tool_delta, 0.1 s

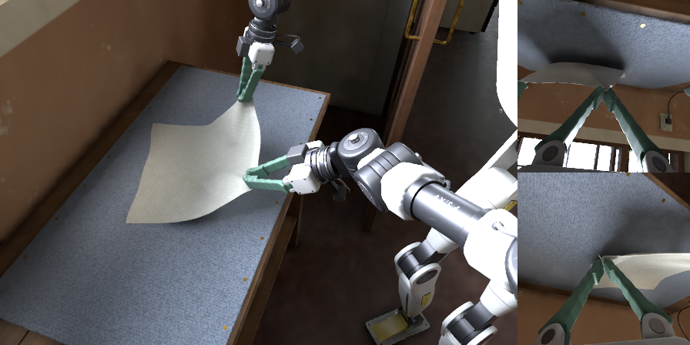R -38 652 862, -25 96 -8, 26 -1 -96, 1. L -15 649 580, -78 55 30, -35 0 -94, 1. Camera 780, 0 74 68, 100 0 0

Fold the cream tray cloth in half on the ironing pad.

R477519458500501498499 L465519469498498499499
